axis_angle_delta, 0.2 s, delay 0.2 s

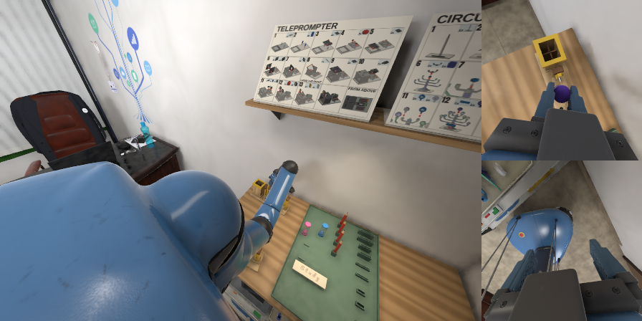R 227 -215 848, 0 0 -100, 0 -100 0, 94. L 589 586 956, 9 49 -87, 98 -18 0, 26. Base. Head 60 35. Camera 74 76 1610, 41 71 -57, 87 -50 0

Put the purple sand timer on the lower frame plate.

right position: 0.0 0.0 0.0
left position: 0.2 0.2 -4.4; gripper: 2.5
